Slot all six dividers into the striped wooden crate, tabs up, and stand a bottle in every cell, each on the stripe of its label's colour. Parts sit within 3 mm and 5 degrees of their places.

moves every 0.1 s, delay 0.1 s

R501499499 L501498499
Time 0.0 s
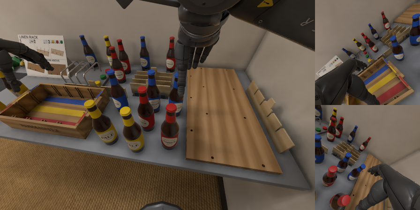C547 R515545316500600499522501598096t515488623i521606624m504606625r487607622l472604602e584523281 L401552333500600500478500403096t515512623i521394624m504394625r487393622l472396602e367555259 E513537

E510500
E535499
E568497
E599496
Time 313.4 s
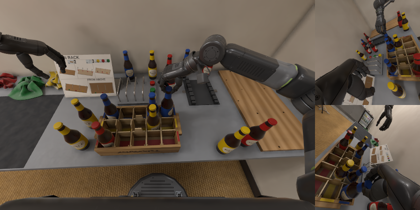C552 R513595342497600508402496521018t515532624i521565625m504566626r487560622l472562609e606557299 L406571342507600505418509443040t515481625i521426625m504426626r487425622l472424610e366549257 E500552

R500513498
R500509499
R501506499
hold
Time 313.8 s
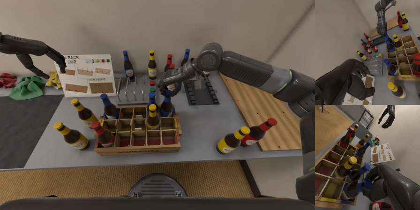C552 R513600342497600508402496521018t515532624i521565625m504566626r487560622l472562609e606560298 L406571342507600505418509443040t515481625i521426625m504426626r487425622l472424610e366549257 E500552

hold
R501497499
hold
hold
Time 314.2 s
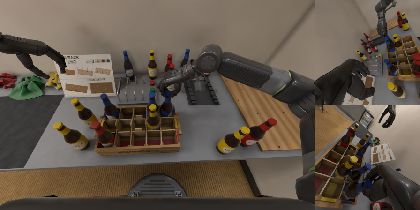C552 R513601342497600508402496521018t514532624i521565625m504566626r487560622l472562609e606561298 L406571342507600505418509443040t515481625i521426625m504426626r487425622l472424610e366549257 E500552

hold
Rt501515495i499492498m501492496
R500497499
hold
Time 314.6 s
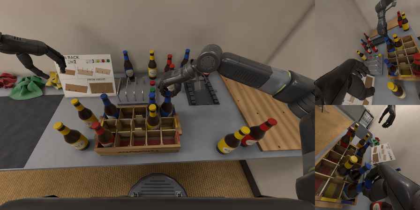C552 R513601342497600508402496521018t515532624i521565625m504566626r487560622l472562609e606561298 L406571342507600505418509443040t515481625i521426625m504426626r487425622l472424610e366549257 E500552

hold
hold
hold
hold
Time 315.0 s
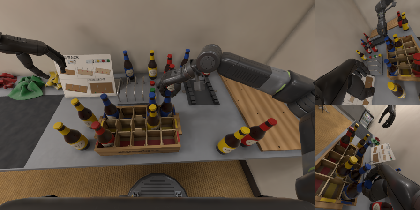C552 R513601342497600508402496521018t515532624i521565625m504566625r487560622l472562609e606561298 L406571342507600505418509443040t515481625i521426625m504426626r487425622l472424610e366549257 E500552

hold
hold
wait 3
R501498498
R501499498
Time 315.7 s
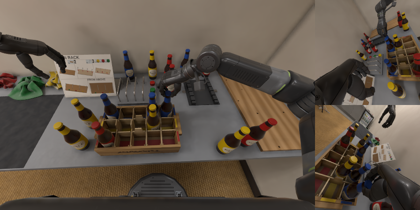C552 R513601342497600508402496521018t515532624i521565625m504566625r487560622l472562609e606561298 L406571342507600505418509443040t515481625i521426625m504426626r487425622l472424610e366549257 E500552

R501500498
R501500498
R501500498
R501500498
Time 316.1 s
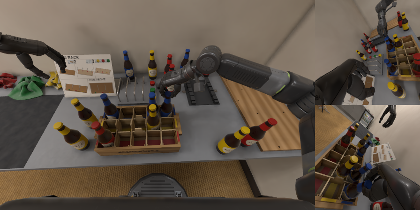C552 R513602342497600508402496521018t515532624i521565625m504566625r487560622l472562609e606561298 L406571342507600505418509443040t515481625i521426625m504426626r487425622l472424610e366549257 E500552

R501499497
hold
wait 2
R501501499t501507498i500496499m501496499
Rt500499500i500499500m500499500
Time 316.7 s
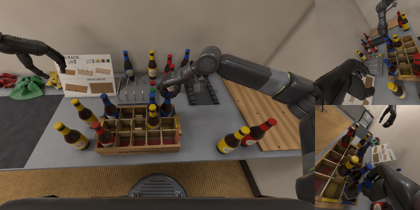C552 R513602342497600508402495521018t515532624i521565625m504567625r487560622l472562609e606562298 L406571342507600505418509443040t515481625i521426625m504426626r487425622l472424610e366549257 E500552

Ri500501500m500501500r500501500l500501500
Rt500499500i500502500m500502500r500502500l500502500
Rt500498500i500503500m500502500r500503500l500503500
Rt500497500i500503500m500503500r500504500l500504500
Rt500490500i500508500m500509500r500509500l500512500
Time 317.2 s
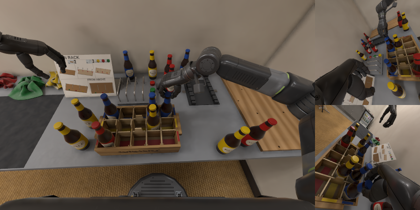C552 R513603342497600508402495521024t515530624i521568625m504569626r487563622l472565609e606562298 L406571342507600505418509443040t515481625i521426625m504426626r487425622l472424610e366549257 E500552

Rt500489500r500509500
Rm500504500r500509500l500510500
Rm500499500r500507500
hold
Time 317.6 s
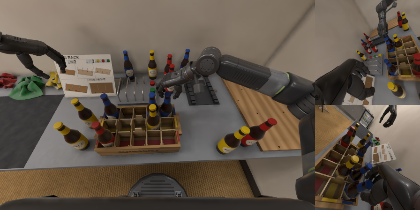C552 R513603342497600508402496521042t515519624i521575625m504577626r487573622l472577610e606562298 L406571342507600505418509443040t515481625i521426625m504426626r487425622l472424610e366549257 E500552

hold
hold
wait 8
R501494498
R501488498
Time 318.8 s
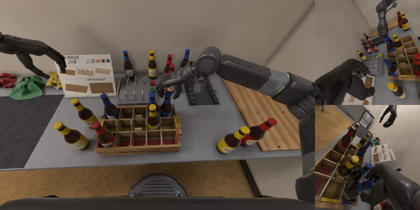C552 R513603342497600508402495521042t514518624i521575625m504575626r487576622l472578610e606562298 L406571342507600505418509443040t515481625i521426625m504426626r487425622l472424610e366549257 E500552

R502481499e500489502
R502478499
R502476498
R504476497
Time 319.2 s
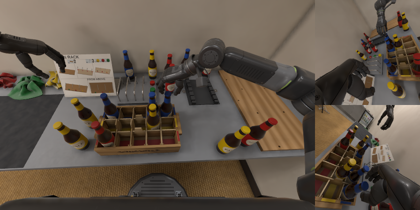C552 R513595341497600508402496521042t514518624i521575625m504575626r487576622l472578610e607558299 L406570342507600505418509443040t515481625i521426625m504426626r487425622l472424610e366549257 E500552

R510476493
R518478489499501500500
R530485482
R539492476499502499500
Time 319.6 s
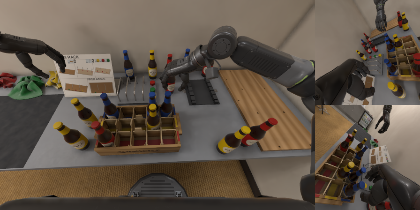C552 R518586338497600508402496522042t514518624i521575625m504575626r487576622l472578610e609554297 L406570342507600505418509443040t515481625i521426625m504426626r487425622l472424610e366549257 E500552

R545497472498503499500e535496463
R546498472498503499500
R546499472498502500500
R545499472498502499500i500501500m500501500
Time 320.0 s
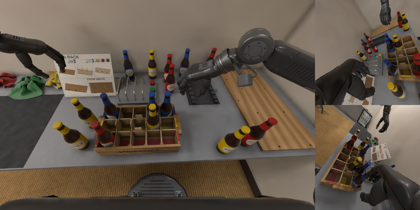C552 R535585328498600506403497525042t515518624i521575625m504575626r487576622l472578610e622553283 L406570342507600505418509443040t515481625i521426625m504426626r487425622l472424610e366549257 E500552

R545499472498503499500
R545499473
R545500473498502499500
R545500474498503499500t500499500
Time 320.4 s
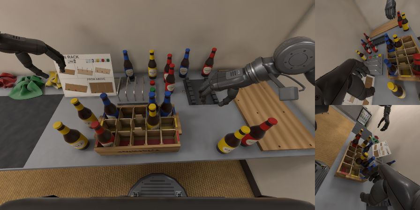C552 R552585317499600505404498528043t515518624i521576625m504576626r487576622l472578610e633552264 L406570342507600505418509443040t515481625i521426625m504426626r487425622l472424610e366549257 E500552

R545500474498503499500
R545500473498502499500
R545501473498502499500
R542503474498503499500
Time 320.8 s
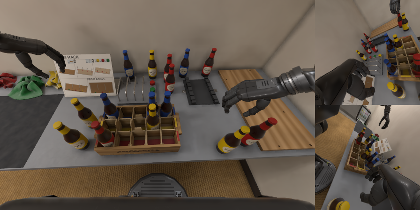C552 R568585308500600503405499531044t514518624i521576625m504576626r487576622l472578610e638550242 L406570342507600505418509443040t515481625i521426625m504426626r487425622l472424610e366549258 E500552

R532509480
R521515487499501500500e498499474
R511520494
R504521499
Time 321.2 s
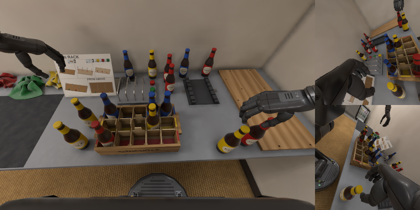C552 R581589299500600501406500534044t514517624i521576625m504576626r487576622l472578610e637547226 L406570342507600505418509443040t515481625i521426625m504426626r487425622l472424610e365548258 E500552

R501518501
R500513500
R500507500
hold
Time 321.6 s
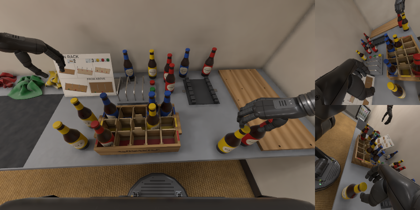C552 R582596299501600501406500534044t514517624i521576625m504576626r487576622l472578610e637547224 L406569342507600505418509443040t515481625i521426625m504426626r487425622l472424610e366548258 E500552

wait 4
R499500502
hold
hold
hold
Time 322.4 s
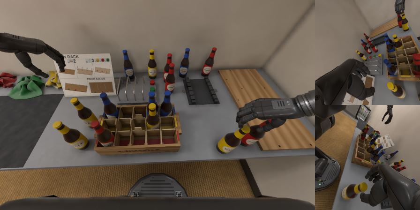C552 R582596299501600501406500534044t514517624i521576625m504576626r487576622l472578610e637547224 L406569342507600505418509443040t515481625i521426625m504426626r487425622l472424610e366548258 E500552

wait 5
R500502501
R501505501
R501509501
R501511501
